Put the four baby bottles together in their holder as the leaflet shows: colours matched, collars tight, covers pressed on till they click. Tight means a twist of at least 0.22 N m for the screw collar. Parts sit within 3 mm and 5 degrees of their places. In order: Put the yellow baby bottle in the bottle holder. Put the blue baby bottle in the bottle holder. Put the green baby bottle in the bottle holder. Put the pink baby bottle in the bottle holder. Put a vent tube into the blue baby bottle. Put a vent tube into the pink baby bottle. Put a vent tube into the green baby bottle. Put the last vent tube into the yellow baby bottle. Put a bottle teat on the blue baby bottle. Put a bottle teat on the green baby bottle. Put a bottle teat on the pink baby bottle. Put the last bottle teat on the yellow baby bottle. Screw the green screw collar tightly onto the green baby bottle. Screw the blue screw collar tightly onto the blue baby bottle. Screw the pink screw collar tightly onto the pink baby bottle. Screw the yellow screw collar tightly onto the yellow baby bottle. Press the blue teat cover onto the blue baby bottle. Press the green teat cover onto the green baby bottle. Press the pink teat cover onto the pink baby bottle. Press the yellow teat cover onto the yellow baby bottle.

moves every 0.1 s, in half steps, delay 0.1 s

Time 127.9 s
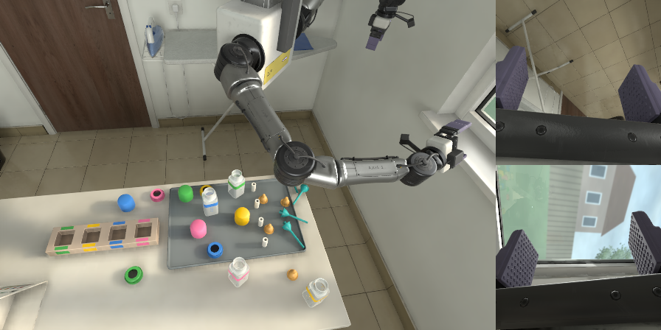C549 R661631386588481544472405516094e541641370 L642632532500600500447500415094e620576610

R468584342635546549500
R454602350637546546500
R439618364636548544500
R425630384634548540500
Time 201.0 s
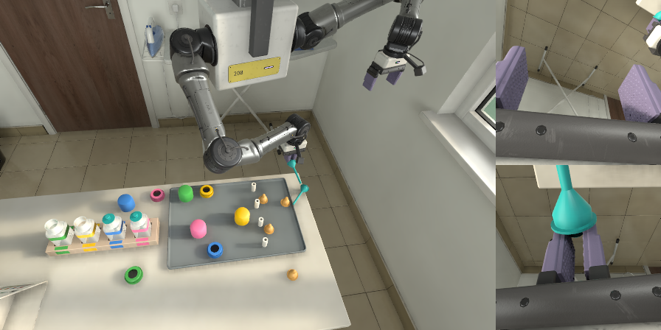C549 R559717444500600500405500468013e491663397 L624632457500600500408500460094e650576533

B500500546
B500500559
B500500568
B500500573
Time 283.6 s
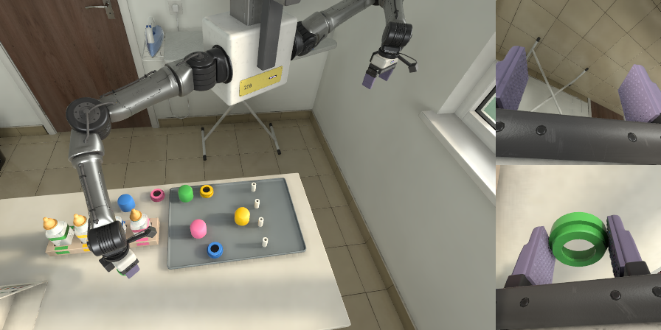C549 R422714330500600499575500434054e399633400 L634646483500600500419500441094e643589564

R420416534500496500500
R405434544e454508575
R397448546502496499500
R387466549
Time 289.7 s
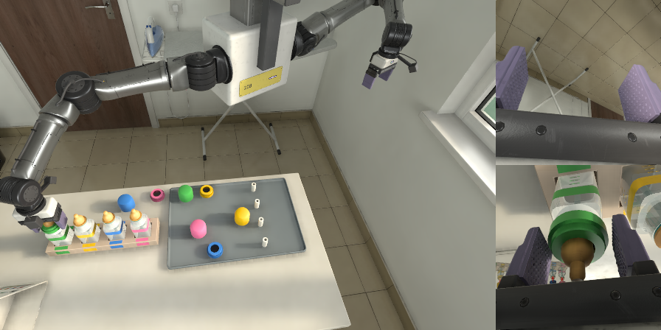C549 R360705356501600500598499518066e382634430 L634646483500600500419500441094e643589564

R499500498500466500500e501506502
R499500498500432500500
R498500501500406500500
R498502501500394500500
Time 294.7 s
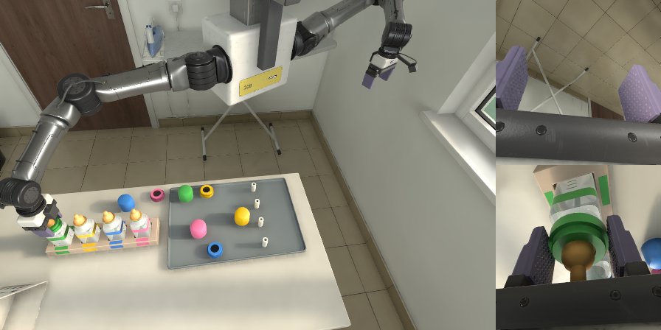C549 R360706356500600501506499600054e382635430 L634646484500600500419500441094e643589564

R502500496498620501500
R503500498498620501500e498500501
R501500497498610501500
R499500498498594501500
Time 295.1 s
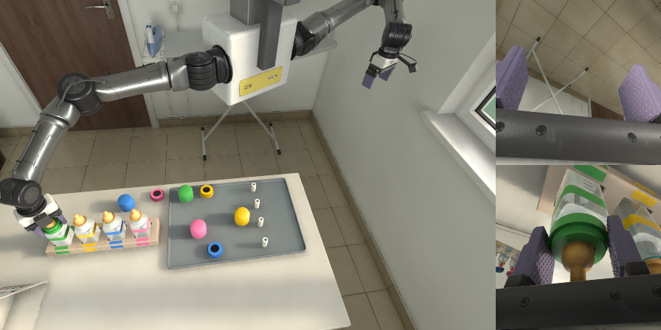C549 R360706356501600501579499562054e382635430 L634646484500600500419500441094e643589564

R497500499498560501500
R498500501
R498500501500508500500
hold
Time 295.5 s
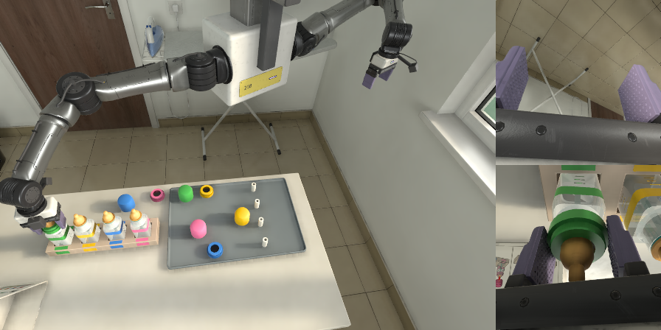C549 R360706356500600499594500533053e382634430 L634646483500600500419500441094e643590564

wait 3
R497500502
hold
hold
R497500502500504500515
R497500502500504500513
hold
hold
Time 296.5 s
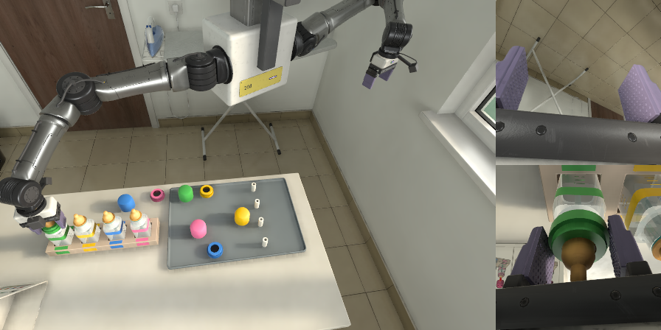C549 R360706356501600499595500532060e382634430 L634646483500600500419500441094e643590564

hold
hold
hold
hold
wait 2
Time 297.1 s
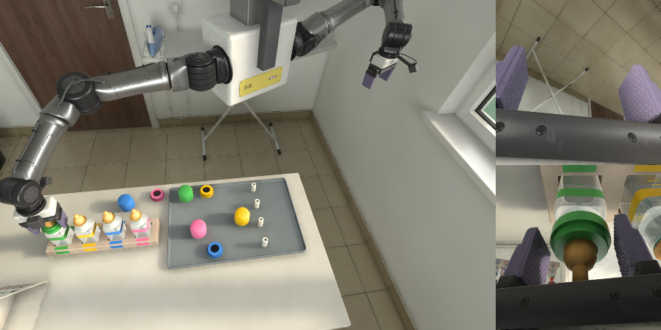C549 R360706356501600499595500531066e382634430 L634646483500600500419500441094e643590564

R502500499
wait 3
R500484500
R500468500
R498452501
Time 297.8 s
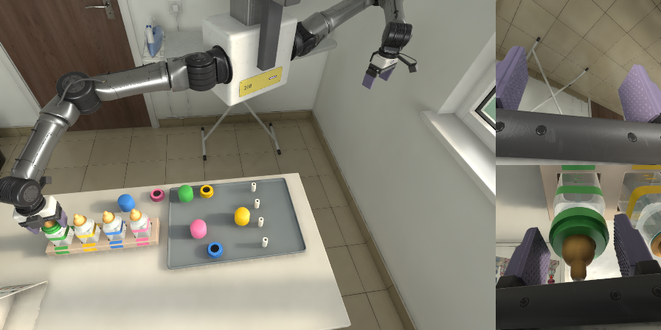C549 R360704356501600499595500531066e382634431 L634646484500600500419500441094e643590564

R500446500
R500454500
R500470500
hold
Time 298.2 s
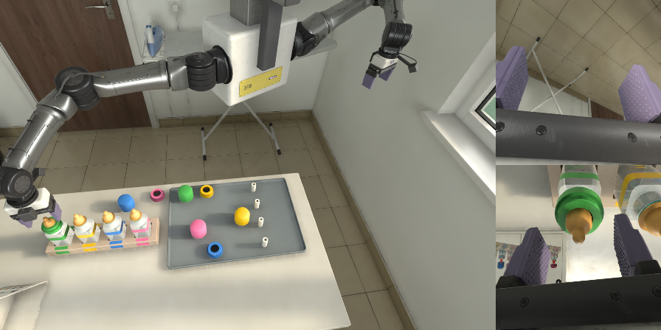C549 R360694356501600499595500531066e381631433 L634646483500600500419500441094e643590564

R500496500
R500500500
hold
B500499499
B499497492
B496493479
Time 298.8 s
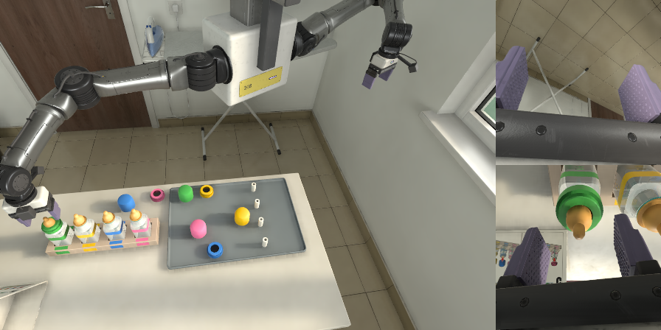C549 R360694356501600499595500531066e381631433 L634646483500600500419500441094e643590564

B493488463
B491483448
B490478437
B490475429
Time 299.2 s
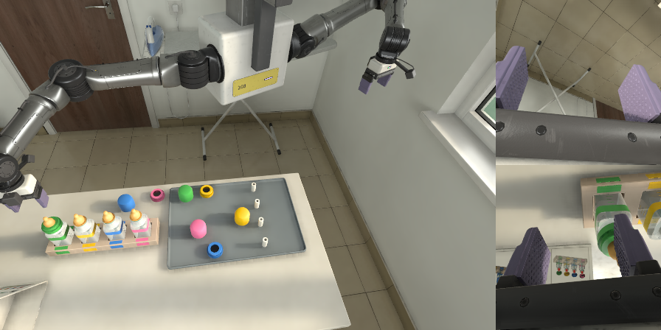C549 R342694371501600499598500522066e370631445 L627646471500600500414500449094e643590551

B491473426
B492473425
B494473429
B496476436
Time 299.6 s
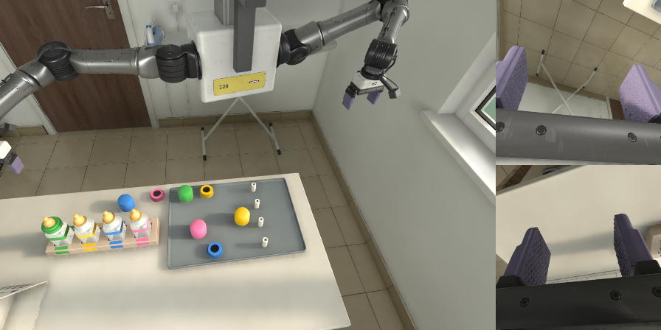C549 R306693406500600499600500501066e349631474 L606646445500600500405500468094e638589519

B497480446
B498485459
B500490474
hold
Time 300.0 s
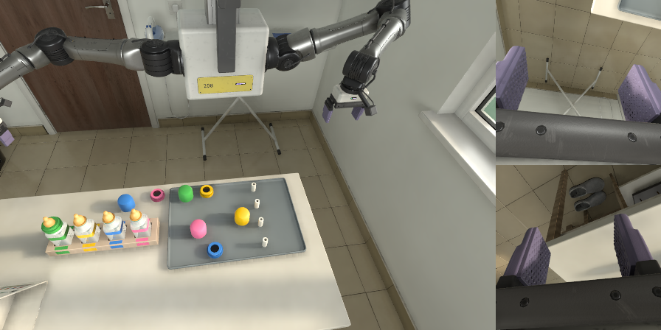C549 R284693437500600499599500485066e338631496 L586646427500600500401500484094e631589495

hold
hold
hold
hold
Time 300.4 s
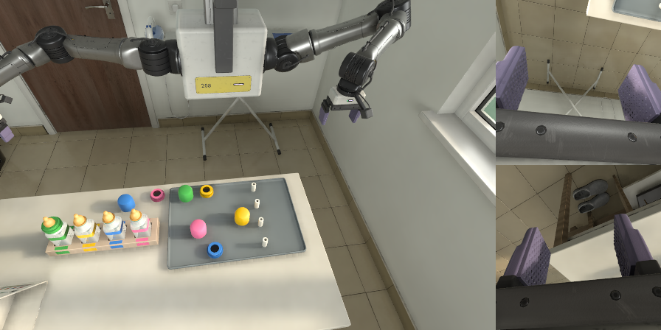C549 R282694440500600499599499483066e337631498 L585646425500600500401500485094e630589492

hold
hold
R504500500500498500506
R521490492500488500500
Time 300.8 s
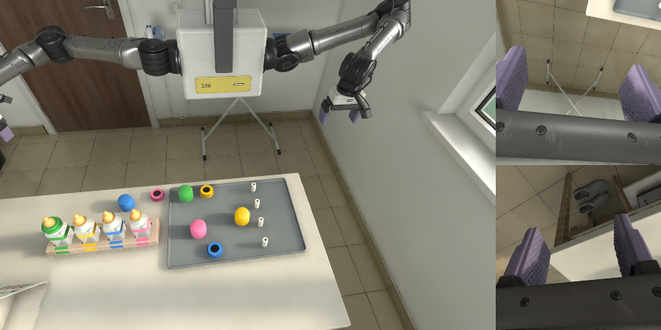C549 R282693440500600499599500483066e337631498 L584646425500600500401500485094e630590492

R542482481500474500500
R575482469500460500500
R602488460500450500500
R618496452500446500500e503498517
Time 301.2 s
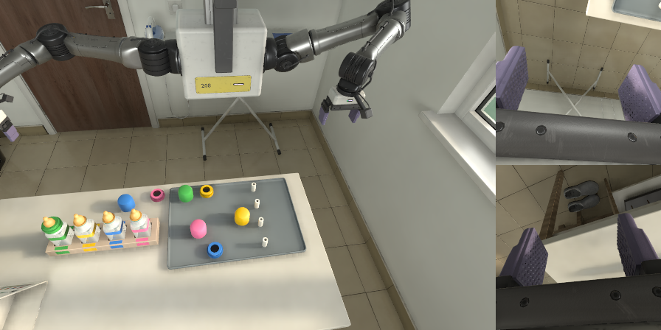C549 R291691436500600499600500500072e337630502 L584646425500600500401500485094e630590492

R622500447500444500500e501500502
R623502444501444497500e497498488
R623500444501444497500e495500480
R624500446500446500500e493502469
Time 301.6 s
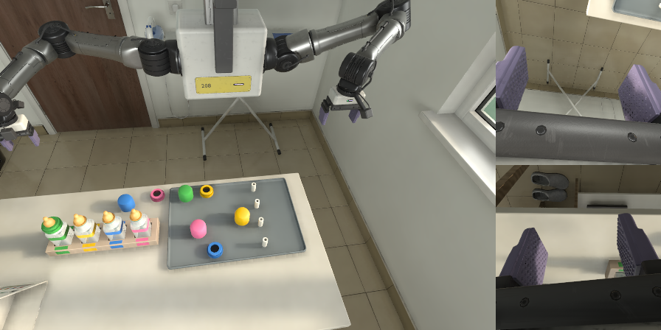C549 R315690426500600499592500538072e338629503 L584646425500600500401500485094e630590492

R622502447500446500500e492502460
R625502448501444497500e491502450
R623500449501444497500e492504440
R621498448500446500500e493504430
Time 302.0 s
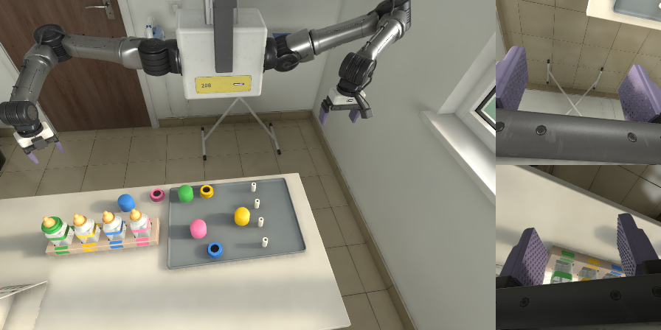C549 R341690415500600500571500571072e336629495 L584646425500600500401500485094e630589492

R619498449500446500500e494504420
R618498448499446498500e499506409
R620500446499446498500
R622498447500446500500
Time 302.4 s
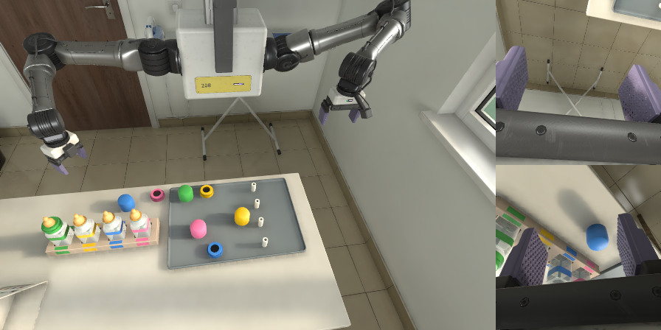C549 R366690405500600500538500593072e335630479 L584646425500600500401500485094e630589492

R623498449502446499500
R624498446502444499500
R624500446500446500500
R627502447499446498500
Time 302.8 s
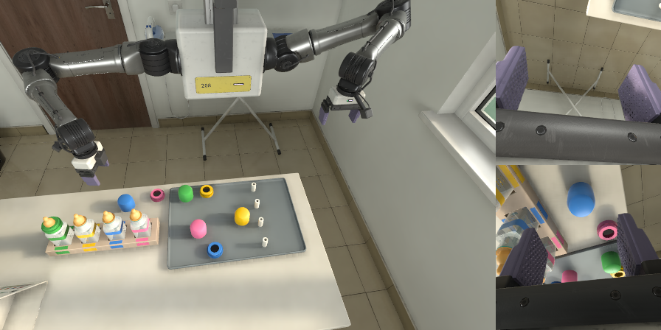C549 R391690394500600501499499600072e339632455 L584646425500600500401500485094e630589492

R628504449499446498500e558504376
R625504448499446498500e571500378
R624502446500446500500
R623504444500446500500
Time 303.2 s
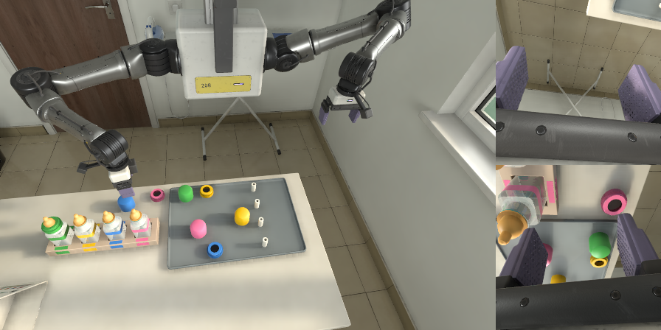C549 R418690383500600500461500592072e351633429 L584646425500600500401500485094e630589492

R626502442499446498500
R625504443499446498500
R622504447500444500500e605502418
R620508451500442500500e606500429
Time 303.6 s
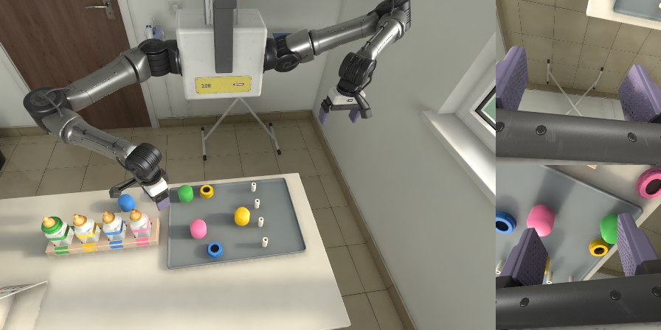C549 R444691372500600501429500570072e371635408 L584646425500600500401500485094e629590492

R618514452499440498500
R614536452499436498500
R609558453499430498500
R590584460498428501500
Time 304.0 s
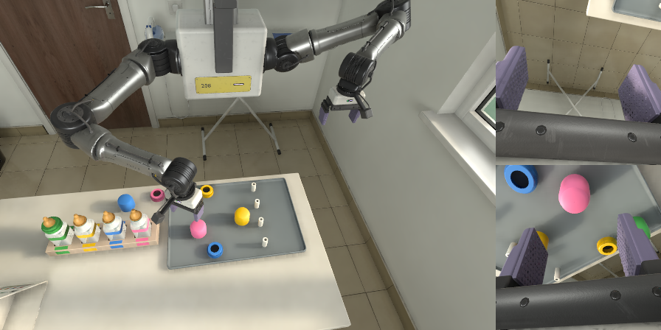C549 R469694362500600501406500533072e395637395 L584646425500600500401500485094e629589492

R569602470497428499500e586550483
R540608481499438498500e558550495
R517598490499452498500
R504572495498468501500
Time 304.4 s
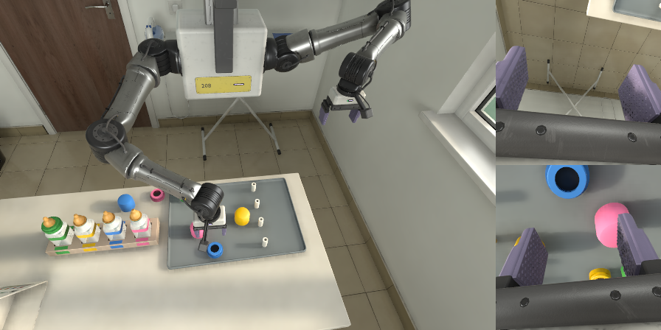C549 R485713356500600501401500484072e413647391 L584646425500600500401500485094e629590492

R499544498498482501500
R499518498
R497506499500498500500
hold
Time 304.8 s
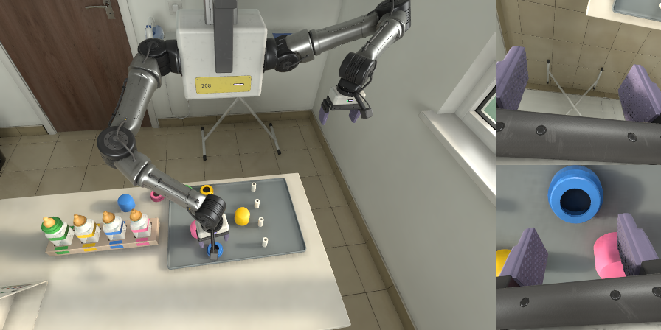C549 R485724355500600501405500469072e416652391 L584646425500600500401500485094e630590492

hold
R503510489
R507522477
R508536474
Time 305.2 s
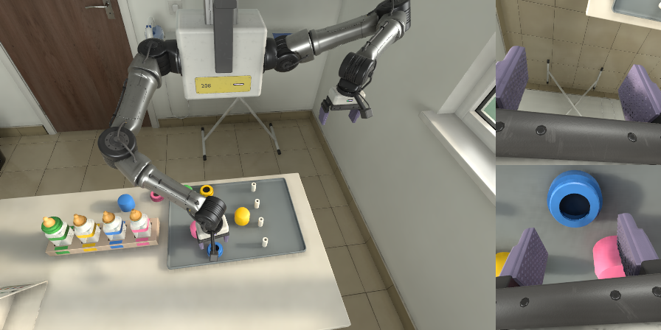C549 R486725354499600501405500469072e417653391 L584646425500600500401500485094e630590492

R508542479499500498477
R502536487
R501524495
R499512498
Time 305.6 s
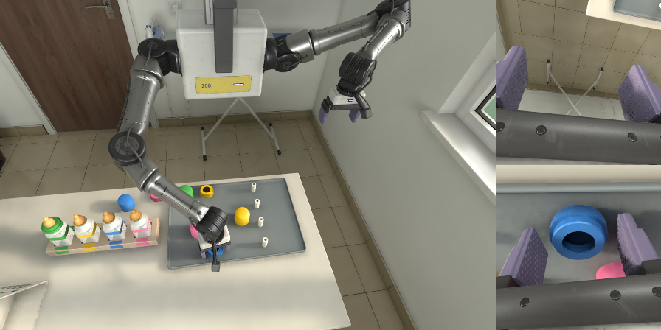C549 R487733350500600501405500468072e422658392 L584646425500600500401500485094e630590492

hold
R500500500
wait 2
R500500500500500500495
hold
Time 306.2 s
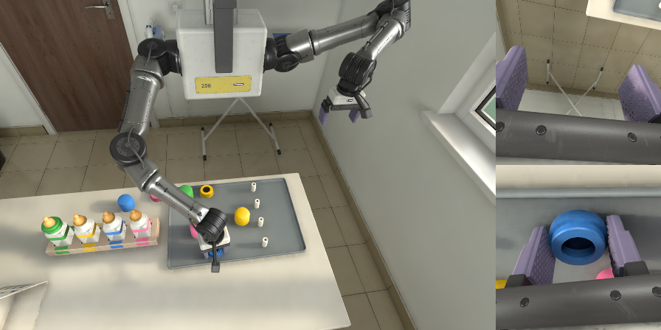C549 R487734350500600500405500469053e423658392 L584646425500600500401500485094e630590492

hold
R500484500
R503466501
R502450499e490468492
R500448500e488462491
R497458499e490474495
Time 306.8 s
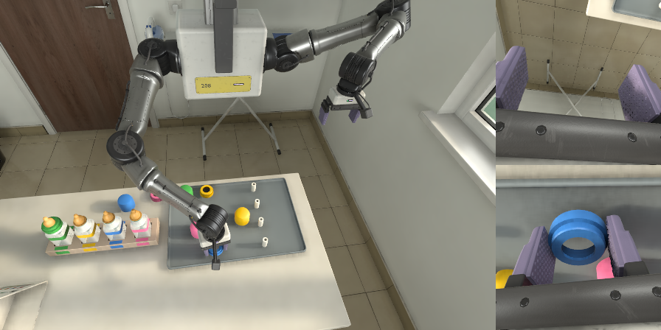C549 R487728350500600500405500469053e421655392 L584646425500600500401500485094e630590492

R500474500
R500488500
hold
hold
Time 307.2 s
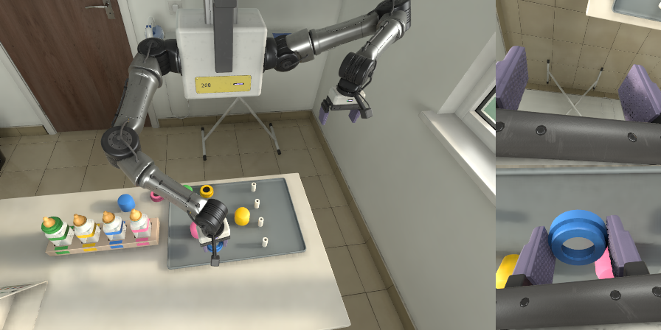C549 R487721350500600500405500469053e420651391 L584646425500600500401500485094e630589492

R497480499500486500500
R491456501500468500500
R475432501500444500500
R457422503501426502500
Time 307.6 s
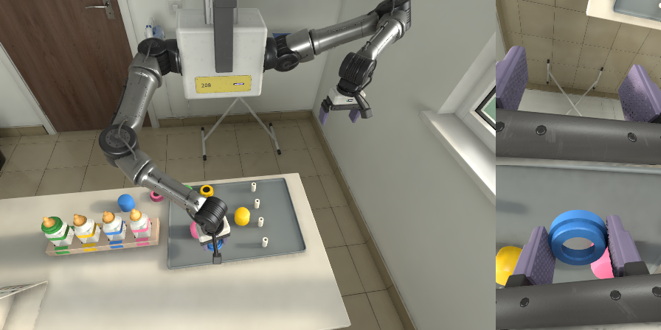C549 R486717350500600500409500459053e418649391 L584646425500600500401500485094e630589492

R435424509501418502500e433450505
R418434512500416500500e415452514
R403446514502414499500e407460524
R394452515501414502500e405468532
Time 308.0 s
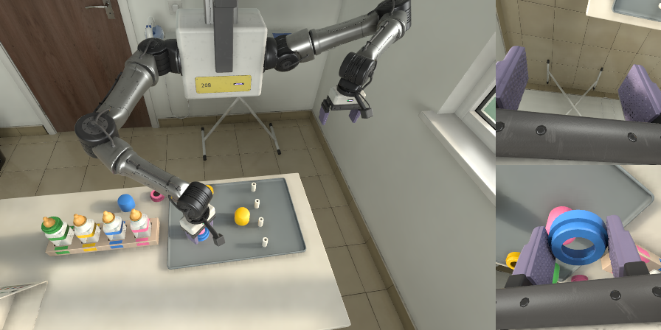C549 R474702352500600500445500417053e404639392 L584646425500600500401500485094e630590492

R388458516501414502500e403470540
R385468518500414500500e401480548
R380470521500414500500e404476553
R380472521501412502500
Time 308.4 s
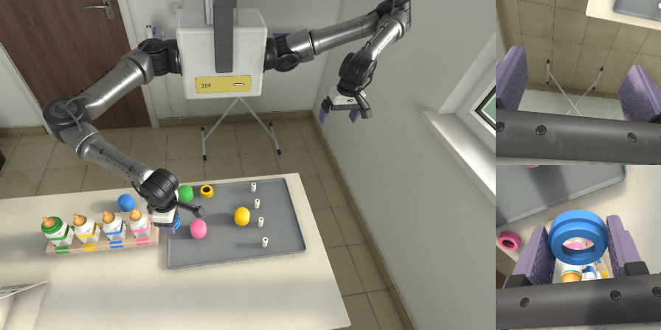C549 R451693355500600500503500400053e384633399 L584646425500600500401500485094e630590492

R382474517501412502500
R384474514500414500500
R387480514500414500500
R390488515501414502500
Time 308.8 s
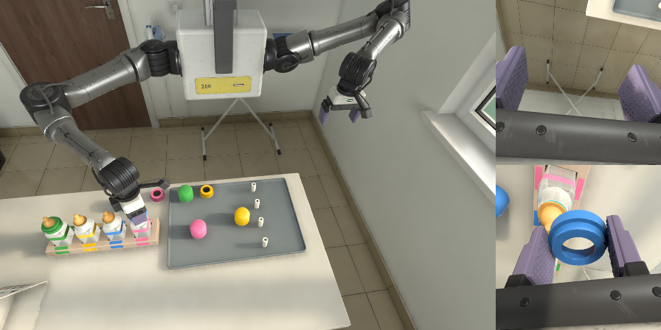C549 R427688358500600499561499421053e366630412 L584646425500600500401500485094e630590492

R402500515501414502500e451496555
R417510513500420500500e461498547
R447520509500438500500e476502531
R473524505500460500500
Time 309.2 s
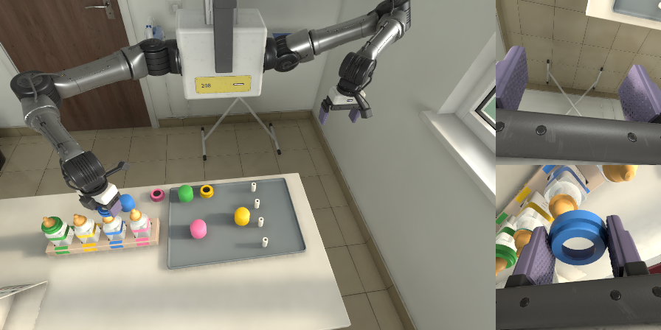C549 R406687361500600500595500469053e355630424 L584646425500600500401500485094e630589492

R491516501500480500500
hold
hold
hold
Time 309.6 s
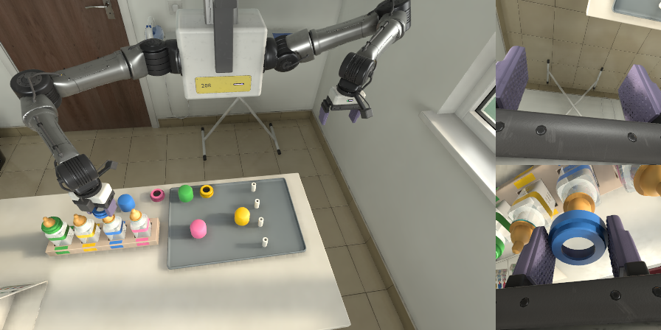C549 R402690362500600500599500488053e354631426 L584646425500600500401500485094e630589492

R503522501
R503544501
R502558503
R501554502
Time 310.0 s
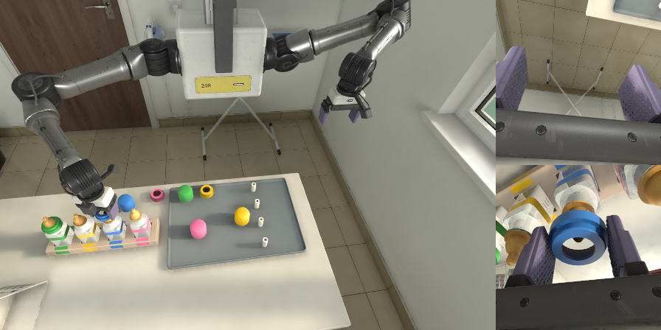C549 R403696362500600500599500488053e354632425 L584646425500600500401500485094e630589492

R498544501
R500530500
R500516500
R500506500
